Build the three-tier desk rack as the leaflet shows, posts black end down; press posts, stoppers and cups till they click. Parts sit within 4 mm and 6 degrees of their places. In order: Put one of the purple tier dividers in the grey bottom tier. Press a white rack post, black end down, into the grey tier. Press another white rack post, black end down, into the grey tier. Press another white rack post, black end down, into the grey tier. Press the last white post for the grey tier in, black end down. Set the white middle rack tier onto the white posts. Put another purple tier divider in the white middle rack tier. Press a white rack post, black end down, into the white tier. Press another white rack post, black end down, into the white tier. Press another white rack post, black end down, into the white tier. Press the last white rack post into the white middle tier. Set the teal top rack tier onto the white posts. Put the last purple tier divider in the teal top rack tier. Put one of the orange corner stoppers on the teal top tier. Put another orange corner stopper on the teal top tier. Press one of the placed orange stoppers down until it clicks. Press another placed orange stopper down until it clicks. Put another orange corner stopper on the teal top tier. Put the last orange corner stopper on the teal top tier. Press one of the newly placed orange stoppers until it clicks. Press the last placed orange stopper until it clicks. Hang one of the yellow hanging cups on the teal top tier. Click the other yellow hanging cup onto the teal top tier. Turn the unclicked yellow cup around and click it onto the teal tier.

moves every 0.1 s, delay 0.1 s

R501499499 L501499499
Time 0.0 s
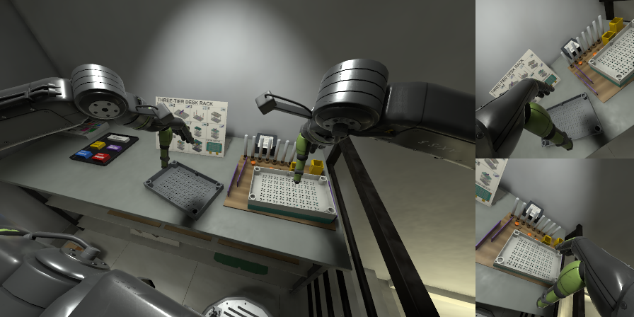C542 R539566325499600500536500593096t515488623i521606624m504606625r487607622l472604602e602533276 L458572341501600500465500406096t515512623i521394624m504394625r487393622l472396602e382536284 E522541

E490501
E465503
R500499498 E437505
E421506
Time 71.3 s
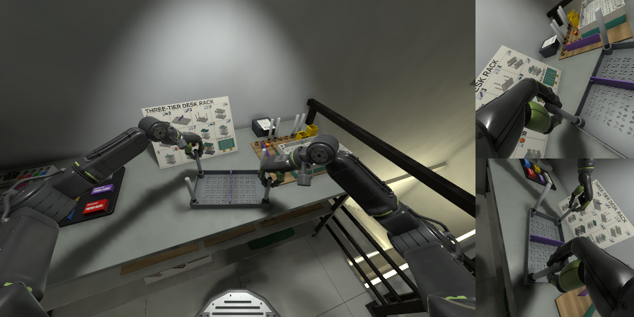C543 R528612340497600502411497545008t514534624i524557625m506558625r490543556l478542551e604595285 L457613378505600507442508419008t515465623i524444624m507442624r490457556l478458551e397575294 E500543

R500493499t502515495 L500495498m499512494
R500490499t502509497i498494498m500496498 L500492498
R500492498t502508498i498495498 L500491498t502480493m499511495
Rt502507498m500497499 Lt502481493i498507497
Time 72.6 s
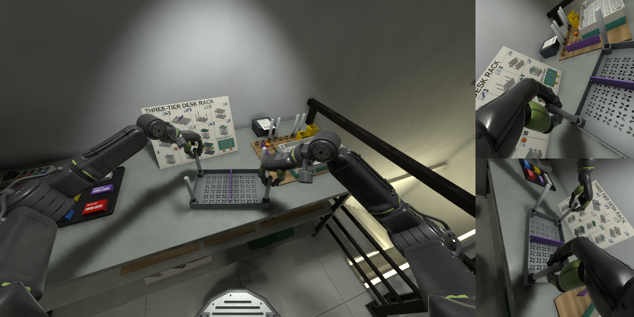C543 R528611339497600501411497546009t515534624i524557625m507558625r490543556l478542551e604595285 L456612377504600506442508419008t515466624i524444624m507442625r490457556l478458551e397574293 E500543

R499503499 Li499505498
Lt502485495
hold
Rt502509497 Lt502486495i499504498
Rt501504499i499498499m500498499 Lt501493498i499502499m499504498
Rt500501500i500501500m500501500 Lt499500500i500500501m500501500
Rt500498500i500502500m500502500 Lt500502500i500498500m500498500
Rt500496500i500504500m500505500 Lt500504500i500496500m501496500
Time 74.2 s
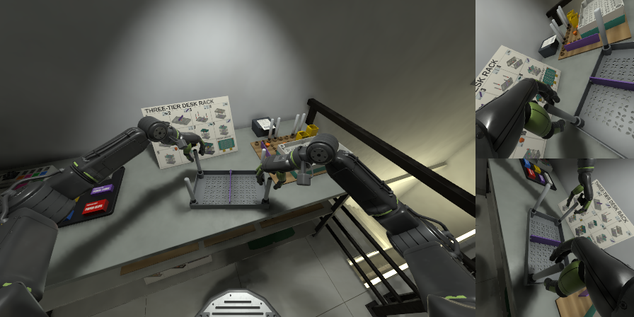C543 R528612339497600501411497546035t515521624i524572625m507572625r490540562l478539558e604595285 L457612377504600506442508419036t515479624i524428625m507428625r490460563l479460559e397574293 E500543

R501484499r500500502l501500501 L500484499r500500502
R502476499500499500500r500500502 L500476499r500500502
R504473501500498500500r500500502 L502473497500502500500r500500502
R506475503500497500500 L505475493499506500500
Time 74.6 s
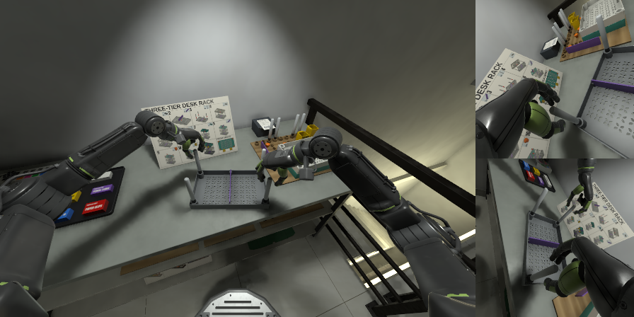C543 R528604339497600502411497545035t515521624i523572625m507572625r490540565l479540559e604591288 L457605377504600506441508419036t515479624i524428625m507428625r490460565l479461559e397570294 E500543

R509481506500495499500 L507480489499510501500
R512486508500493499500 L510484487500514501500
R515490510500491500500 L511488485500516501500
R517492511499491500500 L511490483499517501500
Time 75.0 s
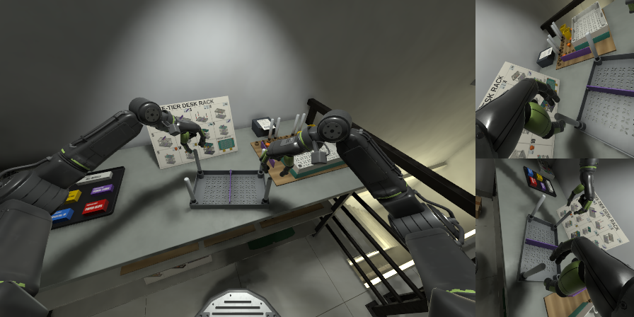C543 R533597342498600501407498537035t515521624i523572625m507572625r490540566l479539559e604587291 L460597372504600505429506430036t515479624i524428625m507428625r490460566l479461559e397568295 E500543

R518492511499491499500 L511491483499518501500
R517492511500491499500 L512491483499518501500
R516493511500491499500 L512493483499517502500
R516494511500490499500 L512494483499517502500
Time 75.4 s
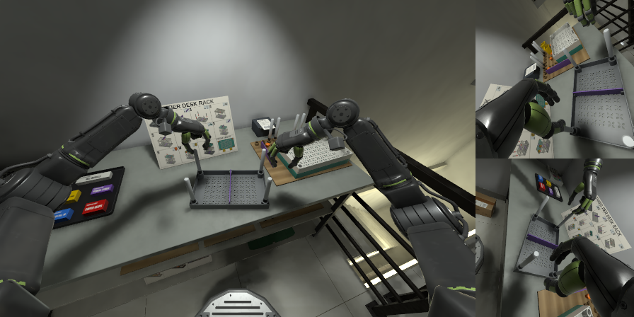C543 R540594348499600500403499523035t515521624i523572625m507572625r490540566l479539559e603583294 L465594365503600503413504452036t515479624i524428625m507428625r490460566l479461559e399567296 E500543

R516495510500490500500 L512495483499518501500
R516495510500491500500 L511496483499518501500
R516496510500491499500 L510496483499517501500e507496506
R515496510500491499500 L510495484498516501500
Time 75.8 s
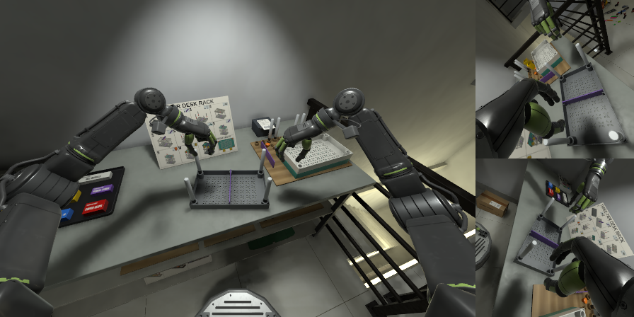C543 R547592353499600500400499509035t515521624i523572625m507572625r490540566l479539559e601579297 L470592358501600501403502477036t515479624i524428625m507428625r490460566l479461559e402566299 E500543

R512497507500493499500 L507495487499513501500
R508497505500496499500 L505497491499509501500
R504498502500497499500 L503498494499505500500
R501498500
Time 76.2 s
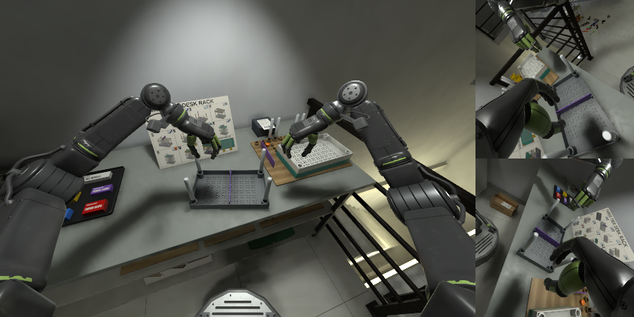C543 R552591356500600499400500500035t515521624i523572625m507572625r490540566l479539559e600576299 L474591353500600499400500494036t515479624i524428625m507428625r490460566l479461559e404565300 E500543

L499499498500500500500
hold
hold
L500499499
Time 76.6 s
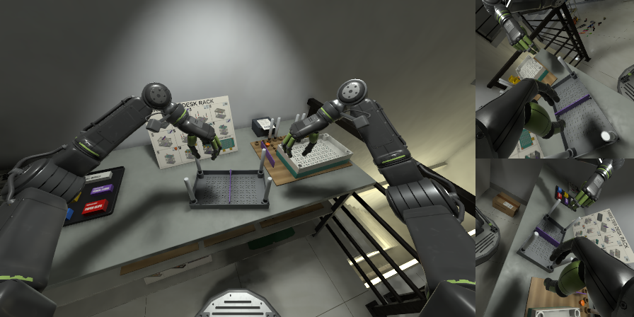C543 R552591356500600499400500499035t515521624i523572625m507572625r490540566l479539559e600576299 L474591353500600499400500494036t515479624i524428625m507428625r490460566l479461559e404565300 E500543

hold
B501496501
B503490503
B505483506
B507476508
B508469510
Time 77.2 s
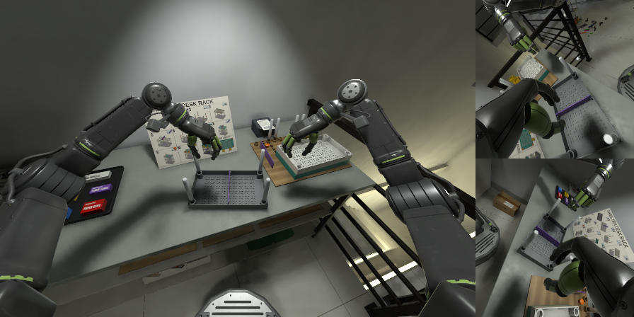C543 R553591356501600499400501499035t515521624i523572625m507572625r490540566l479539559e602576300 L474591353501600499400500494036t515479624i524428625m507428625r490460566l479461559e406566301 E500543

B510463512
B512457514
B514452515
B515447517
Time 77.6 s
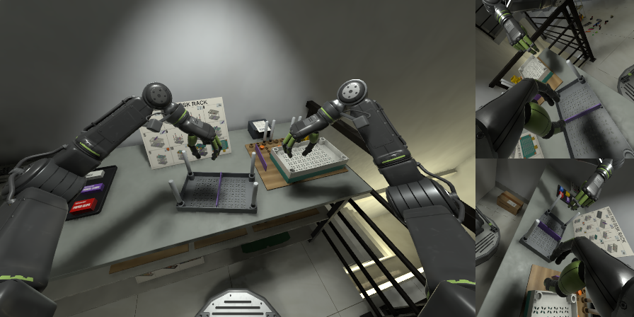C543 R553591356501600499400501499035t515521624i523572625m507572625r490540566l479539559e603576301 L474591353500600499400500494036t515479624i524428625m507428625r490460566l479461559e407566301 E500543

B517443518
B518440519
B518438520
B518436521
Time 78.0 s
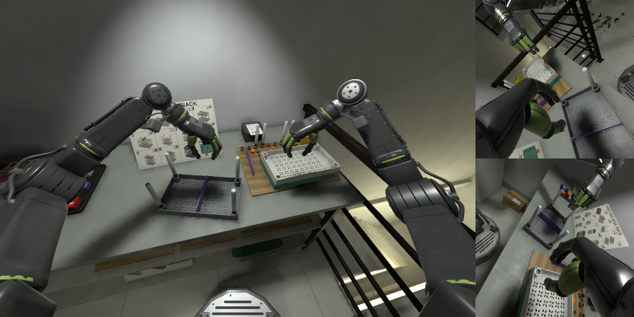C543 R552591356501600499400501499035t515521624i523572625m507572625r490540566l479539559e603576301 L474591353500600499400500494036t515479624i524428625m507428625r490460566l479461559e407566301 E500543

B519434521
B520434521
B519434521
B519435521
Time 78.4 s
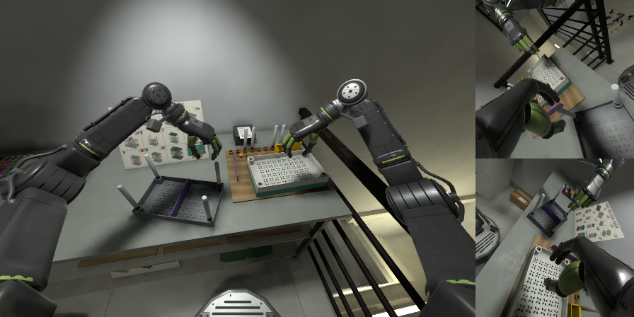C543 R552591356500600499400500499035t515521624i523572625m507572625r490540566l479539559e602576301 L474591353500600499400500494036t515479624i524428625m507428625r490460566l479461559e407566301 E500543

B518437521
B518440519
B516444518
B515448517
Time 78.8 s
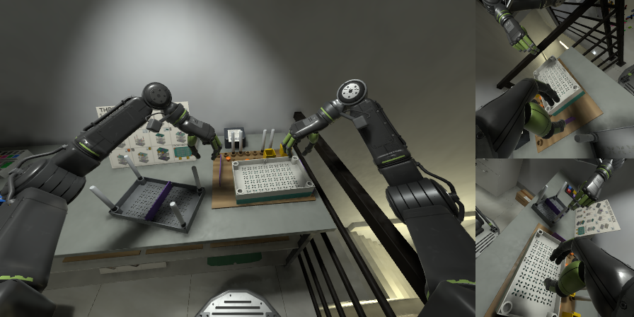C543 R552591356500600499400500499035t515521624i523572625m507572625r490540566l479539559e601576300 L473591353500600499400500494036t515479624i524428625m507428625r490460566l479461559e406565300 E500543

B514452516
B512457514
B510463512
B509470509
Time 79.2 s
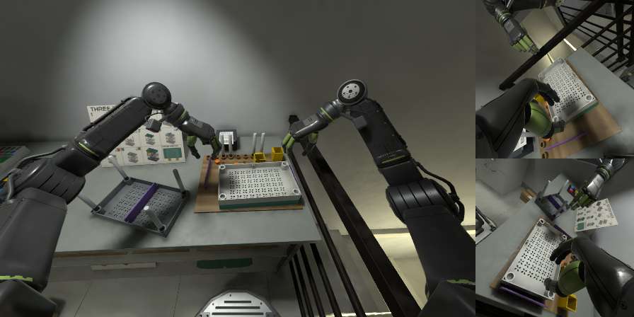C544 R552591356500600499400500499035t515521624i523572625m507572625r490540566l479539559e600576299 L473591353500600499400500494036t515479624i524428625m507428625r490460566l479461559e404565300 E500543

B507476507
B505483506
B503490504
hold
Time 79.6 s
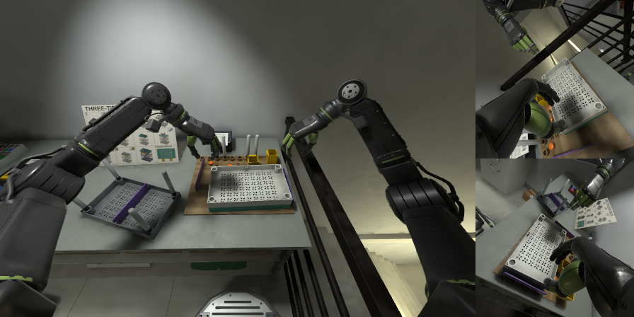C543 R552591356500600499400500499035t515521624i523572625m507572625r490540566l479539559e599576299 L473591353500600499400500494036t515479624i524428625m507428625r490460566l479461559e403565300 E500543

hold
R497507498t500502500i500498500m500498500 L498500498t500498500i500502500m500502500
R497518499500499500500t500505500i500496500m500495500 L498502499t500495500i500505500m500505500
R497533501500498500500i500496500 L498506500
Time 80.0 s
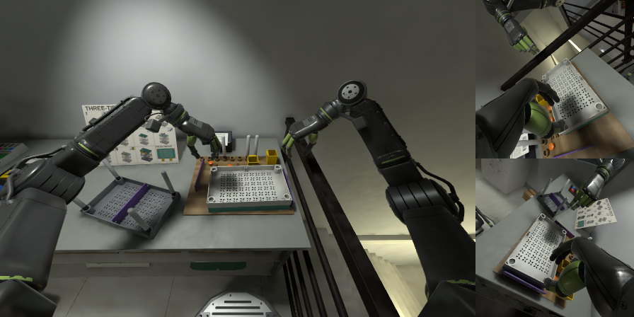C543 R552593356501600499400501499033t515522624i523571625m507571625r490540566l479539559e600578298 L473591353500600499400500494034t515478624i524429625m507429625r490460566l479461559e404566300 E500543

R495543501500498500500t500504500i500496500m500496500 L497509500t500496500i500504500m500504500
R495544500500498500500t501506498i500497499m500497499 L496516500t500497500m499501500
R496538500501498500500t500502500i500498500m500498500 L496522499501500500500t501489498i499506499m499505499r500500498l500500498
R497526499t500507498i500497499m500497499r500500499l500500499 L497532498t500497500i500502500m500502500r500499500l500501500
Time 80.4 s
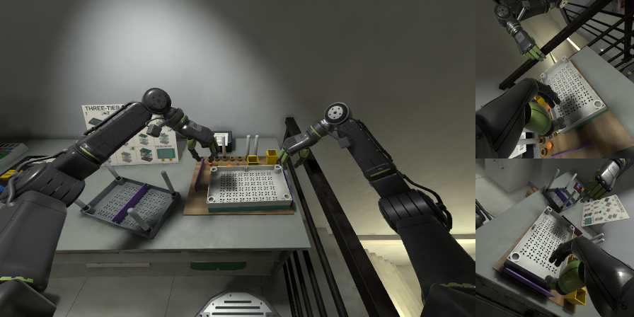C543 R550611357501600499400501495022t515529623i523566625m507566625r490540566l479539559e598586295 L472597353500600499400500494024t515472624i524434625m506433625r490460566l479461559e402569298 E500543

R498516499t501513497i499494499m499494498r500500497l500500497 L498538498t500492498i500505499m500505499r500499498l500500499
R499510499t500501500i500499500m500499500r499500500l500499500 L499540499t499505501i501497501m500498501r500500501l500500501
R500507499t500493502i500503501m500503501r500500501 L500537499
R500505499i501504501r500500502l500500502 L501528499
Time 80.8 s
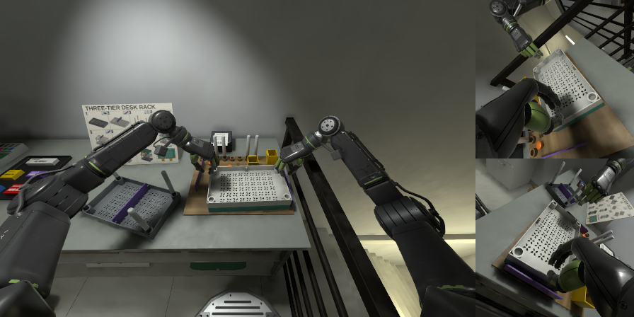C543 R549618357501600500400501495012t516535622i523562624m506563624r490540565l479539558e598589294 L471613353500600499400500494017t515468624i524436625m506436625r490460565l479461559e402578296 E500543

R500503499m500502501 L501517499i500499500
L500507499
L500502499
Le499497500
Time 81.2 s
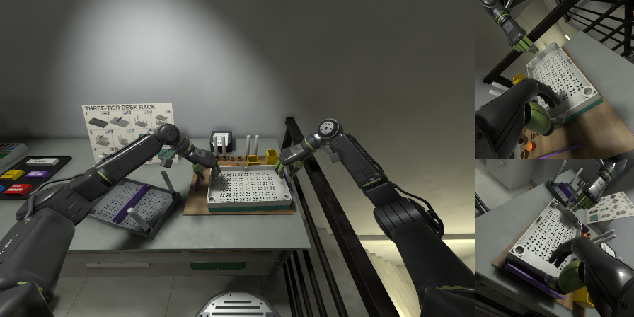C543 R549620357501600500400501495023t515528624i524566625m506566625r490540566l478539560e598589294 L472620353500600500400500494023t515472624i524434626m506434625r490460566l478461559e403580295 E500543

hold
hold
R500502498 L500501499
R500505498 L500505499
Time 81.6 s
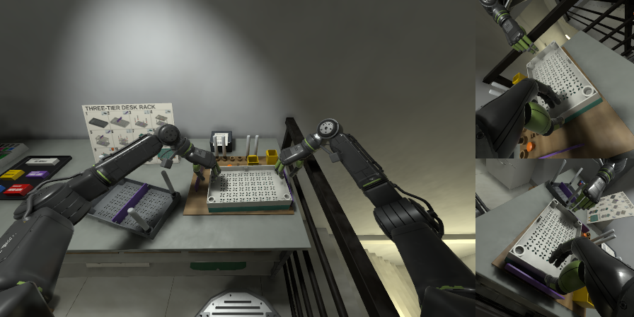C543 R549620357501600500400501495023t515528624i524566625m506566625r490540566l478539560e598589294 L472621353500600500400500494023t515472624i524434626m506434625r490460566l478461559e402579295 E500543

R500510498 L500511500
R500515499 L501515500
R500517499 L501516500
R500515498 L501514499
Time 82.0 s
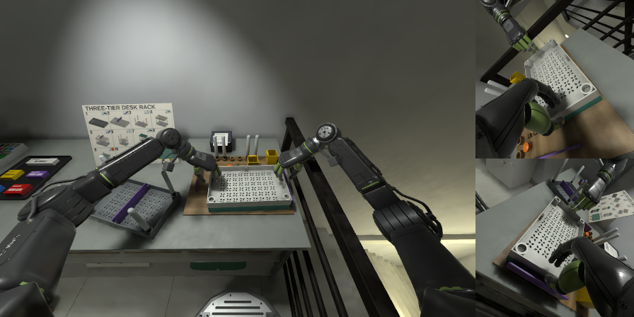C543 R550626357501600500400501495023t515528624i524566625m506566625r490540566l478539560e597592293 L472626353500600499400500494023t515472624i524434626m506434625r490460566l478461559e403582295 E500543

R500510499 L500510499
R500505499 L500505499
R500502499 L500501499
hold
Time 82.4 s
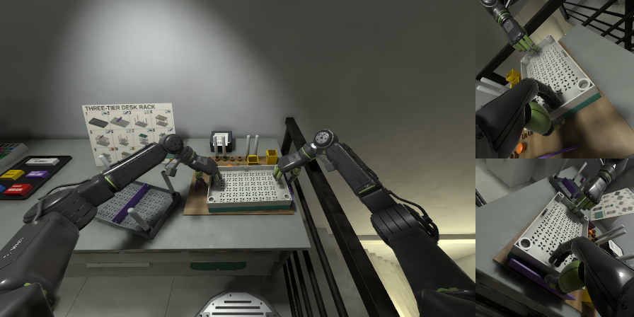C543 R550630356501600500400501495023t515528624i524566625m506566625r490540566l478539560e597593292 L472630353500600500400500494023t515472624i524434626m506434625r490460566l478461559e404583294 E500543

hold
hold
Rt500505500i500496500m500495500 Lt500495500i500506500m500505500
hold
Rt500505500i500496500m500495500 Lt500495500i500506500m500505500
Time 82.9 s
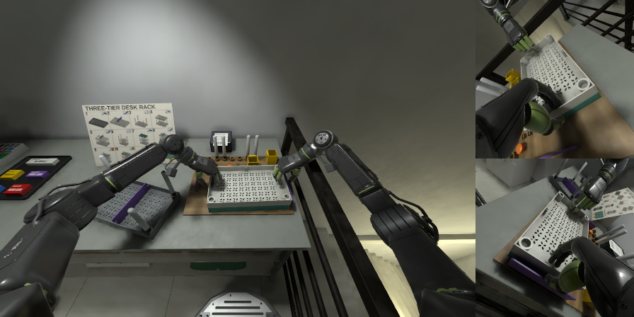C543 R550630357501600500400501495016t515531624i524563625m506562625r490540566l478539560e597593292 L472630353500600500400500494016t515469624i524438626m506438626r490460566l478461559e404583294 E500543

Rt500504500i500496500m500495500 Lt500496500i500506500m500505500
Rt499504500i500496500m500495500 Lt500496500i500506500m500505500
Rt499504500i500495500m500495500 Lt500496500i500507500m500506500
Rt500504500i500495500m500495500 Lt500496500i500506500m500506500
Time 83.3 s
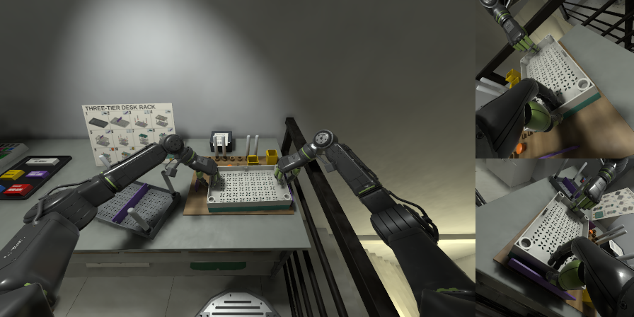C543 R550630357501600500400501495006t515536624i524558625m506556625r490540566l478539560e597593292 L472630353500600500400500494004t515464624i524445626m506444626r490460566l478461559e404583294 E500543

Rt500504500i500495500m500495500 Lt500495500i499503499m500506500
Rt500504500i500495500m500495500 Lt500495500i499501499
Rt500501500i500498500m500499499 Lt500498500i499503499m500502499
Rt501506498i499497499m500496498r500500499l501500499 L499500499500499500500t501493498i499506498m500504498r500500499l500500499
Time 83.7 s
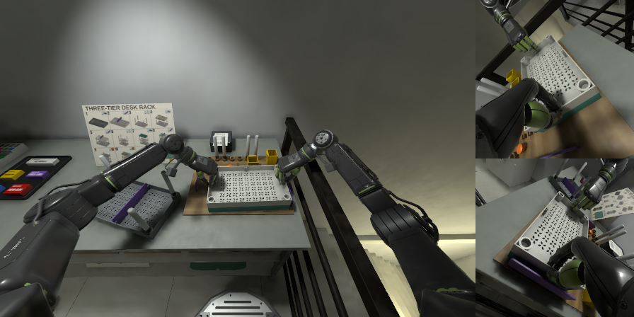C543 R550630357501600500400501495000t515539625i524553626m506552626r490540566l478539560e597593292 L472630353500600500400500494000t515461625i523450626m506448626r490460566l479461559e404583294 E500543

Rt501512496i498495498m499494497r500500497l501500497 Lt501488495i499508497m500507496r500500497l501500497
Rt501516494i498493497m499492496 L498501498500500500500t502484494i498509496m499508496
Rm499493497r500500497l501500497 Lr500500497
R500499498t501511496r500500497l501500498 L500499499t501487495r500500497l501500498
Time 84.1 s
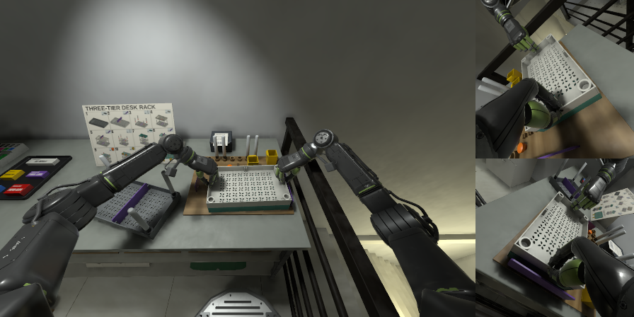C543 R550629357500600500400500495000t515544623i523551625m506551625r490540563l479539557e597593293 L472630353501600500400501494000t515458624i524451625m506450625r490460563l479461556e403583294 E500543

R500496498l500500498 L501496499l500500498
R499488499r500500497l500500498 L501488499t501487495r500500497l500500498
R499475499t501511496l500500498 L500475499r500500497l500500498
R496465495r500501497l500501498 L496465496i497508497l500499498
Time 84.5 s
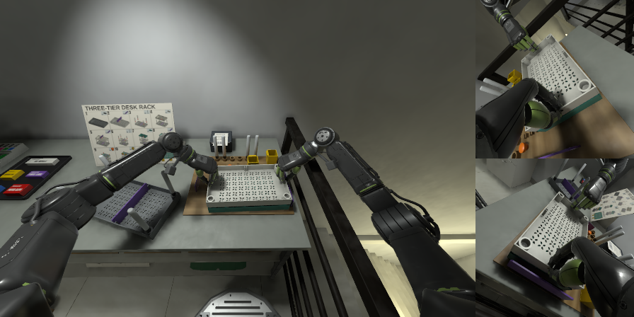C543 R549625356501600500400501495000t515542624i523551625m506551626r490540560l479539554e597591293 L472625353500600500400500494000t515459624i524451625m505450625r490460559l479461554e403581294 E500543

R491459491l500501498 L491459493500501500500
R484456487500501500500 L485455491500502500500r500499498l500499498e487479498
R478455483500502500500r500501498l500501499e502487506 L480454488
R475456480499502500500 L477455487500502500500
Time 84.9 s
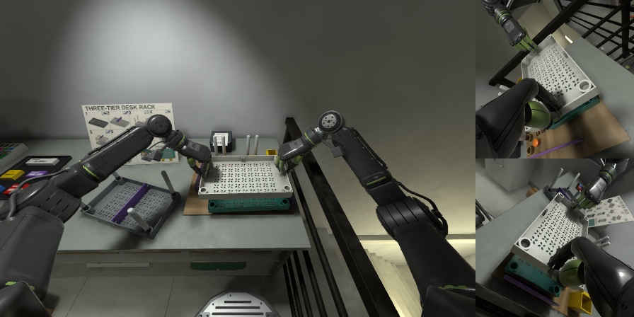C543 R543607351501600500400501496000t515541624i524552625m506552626r490541557l479541552e599586295 L466606349500600500400500495000t515461625i524450626m505450625r491459557l479460552e397573293 E500543

R476458480499502500500 L477457486r499498499l500499499
R481465483t501515494r499501499l500501499 L481466488499502500500
R487476488500501500500 L488476492
R493486493 L494486496
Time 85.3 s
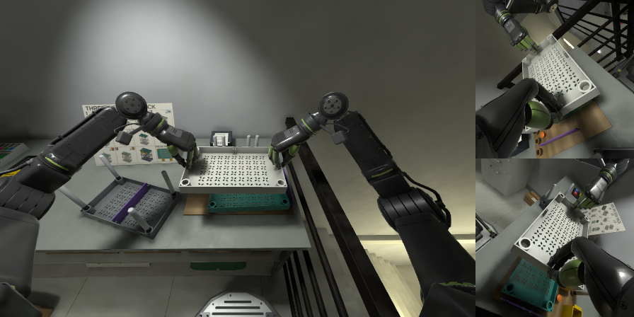C543 R535592344501600500400501499000t515540624i524553625m506552626r490542556l478542551e598582298 L458592345501600500400501498000t515462625i524450626m505449625r490458556l478459551e392567291 E500543

L498494498
hold
hold
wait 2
L501499498
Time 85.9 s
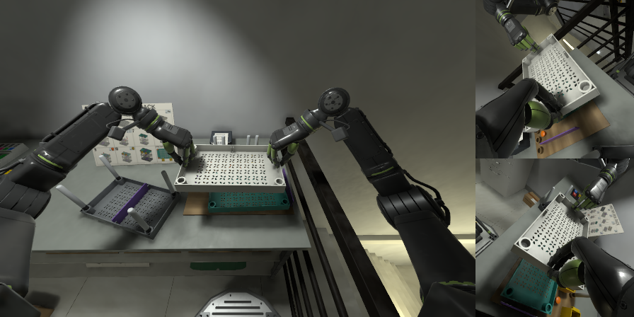C543 R534591344501600499400501499000t515539624i524553625m506552626r490542556l478542551e597581298 L457591344500600499400500498000t515462625i524450626m505449625r490458556l478459551e392567290 E500543

hold
L501499499
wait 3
B500503499
B499509497
B497517495
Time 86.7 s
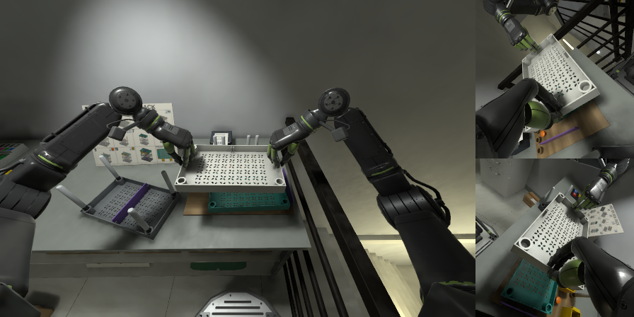C543 R534591344501600499400500499000t515539624i524553625m506552626r490542556l478542551e596581298 L457591344500600499400500498000t515462625i524450626m505449625r490458556l478459551e391567290 E500543

B496525493
Rt502516494i499494498m500492496r500501500 B495532490
B494538488
B494543487
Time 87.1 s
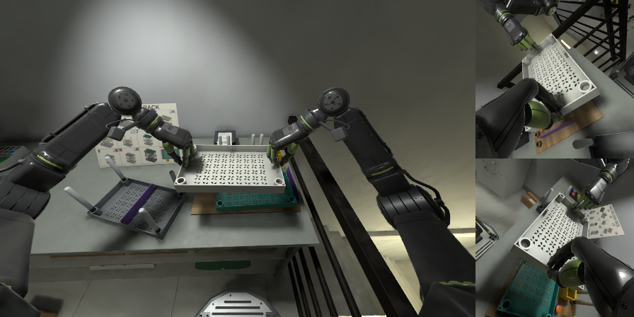C543 R534591344501600499400501499000t516539624i524553625m507552626r490543556l478542551e597581298 L457591344500600499400500498000t515462625i524450626m505449625r490458556l478459551e391567290 E500543

B493548485
B492553483
B492557482
B492560482
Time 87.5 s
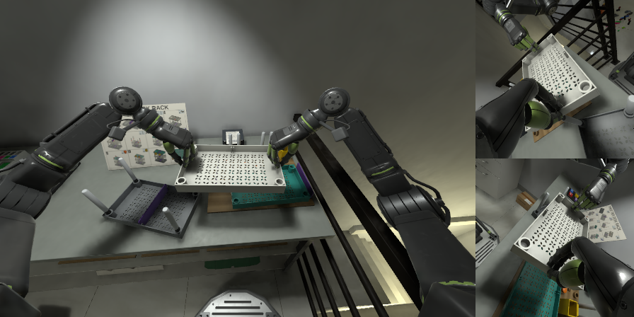C543 R534591344501600499400501499000t516539624i524553625m507552626r490543556l478542551e597581298 L457591345500600499400500498000t515462625i524450626m505449625r490458556l478459551e391567290 E500543

Lt502482494m500507497 B491563481
B490566480
B490567479
B491567479
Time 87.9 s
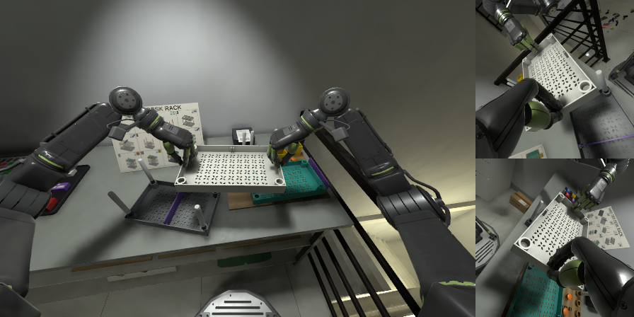C543 R534591344501600499400501499000t516539624i524553625m507552626r490543556l478542551e597581298 L457591345500600499400500498000t515462625i524450626m506449626r490458556l478459551e392567290 E500543

B491566480
B491565480
B491562481
B491560481
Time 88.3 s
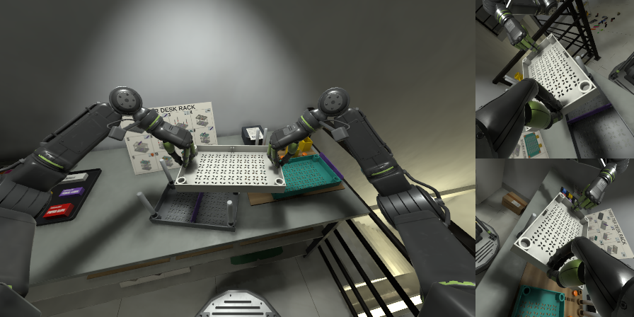C543 R535591344501600499400501499000t516539624i524553625m507552626r490543556l478542551e598581298 L457591345501600499400501498000t515462625i524450626m506449626r490458556l478459551e392567290 E500543

B492556482
B493552484
B493547486
B493542487
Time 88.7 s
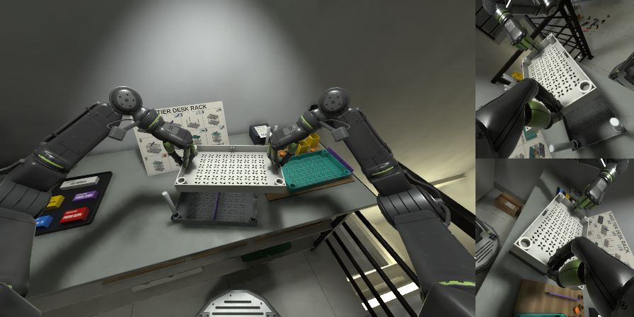C543 R535591344501600499400501499000t516539624i524553625m507552626r490543556l478542551e598581298 L458591345501600499400501498000t515462625i524450626m506449626r490458556l478459551e393567290 E500543

Lt503482493i498508497m500507496 B495536489
B496530491
B496523493
B497516495
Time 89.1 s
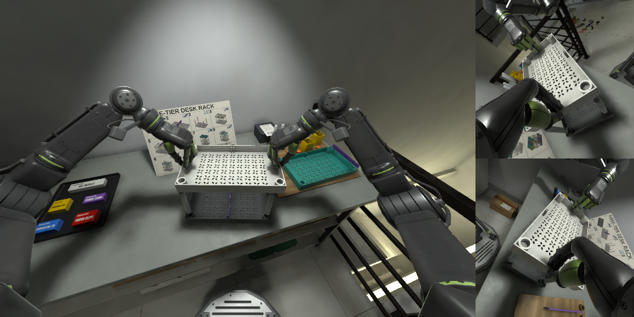C543 R535591344501600499400501499000t516539624i524553625m507552626r490543556l478542551e599581298 L458591345501600499400501498000t516462625i525450626m507449626r490458556l478459551e393567290 E500543

B499508497
Rt502517493i498495498m499493496
hold
hold
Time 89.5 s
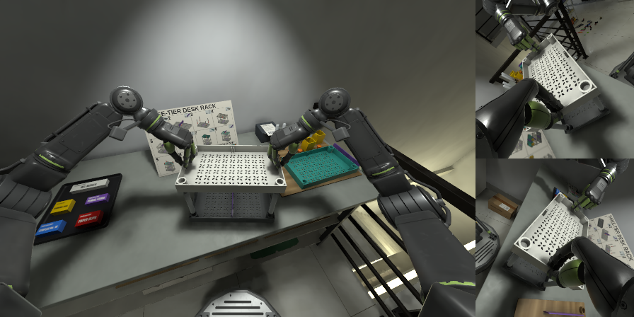C543 R535591344501600499400501499000t516540624i524553625m507553626r490543556l478542551e598581298 L458591345500600499400500498000t516462625i525450626m507449626r490458556l478459551e392567290 E500543

hold
hold
R499500499 L499501498
R499503499 L499503499
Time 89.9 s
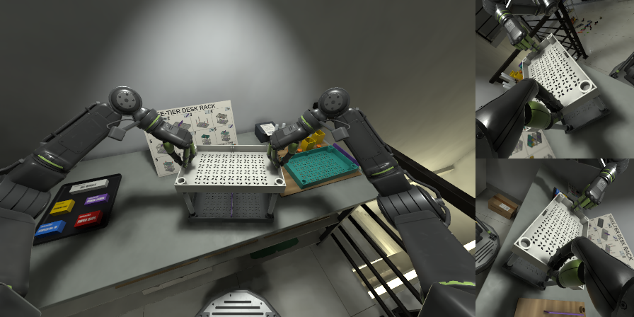C543 R535591344501600499400501499000t516540624i524553626m507553626r490543556l478542551e598582298 L457591344500600499400500498000t516462625i525450626m507449626r490458556l478459551e392567290 E500543

R498505499 L499504499
R498504498 L498504498501500500500
R498503498501500499500 L498504498
R498503498 L499504498501499499500
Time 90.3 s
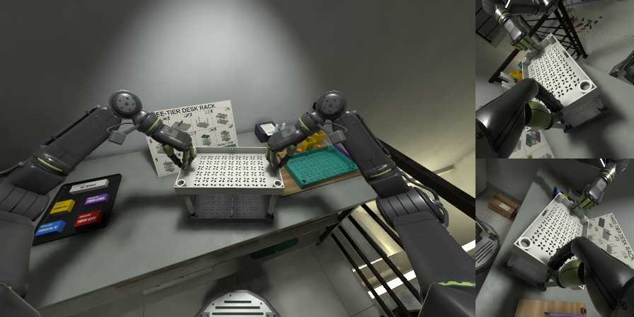C543 R534593343501600500400501499000t516540624i524553626m507553626r490543556l478542551e597583298 L456594344500600500400500498000t516462625i525450626m507449626r490458556l478459551e391568289 E500543

hold
L500500499500500500500
hold
L501498499
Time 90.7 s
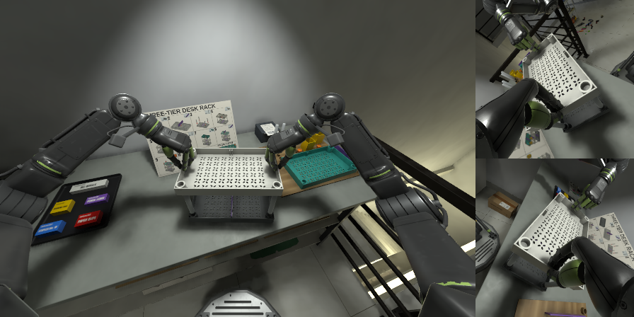C543 R533594343502600500400502499000t516540624i524553626m507553626r490543556l478542551e597583298 L456595344501600500400501497000t516462625i525450626m507449626r490458556l478459551e390569288 E500543

hold
R501500499 L501500499
R501502500 L502501499
R501505500 L502504499
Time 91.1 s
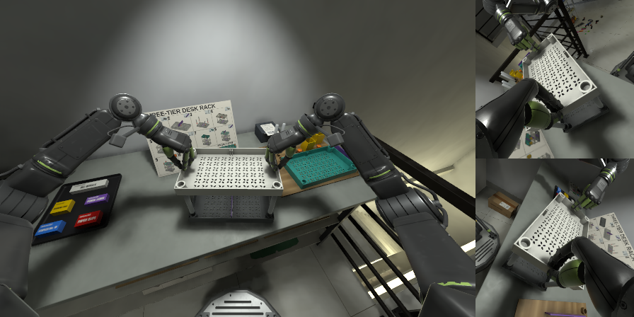C543 R534595344502600500400502499000t516540624i524553626m507553626r490543556l478542551e597583298 L456595344501600500400501498000t516462625i525450626m507449626r490458556l478459551e391569288 E500543

R501507499 L502507499
R500509499 L501510498
R499510499 L501510499
R499508499500499501500 L501508499
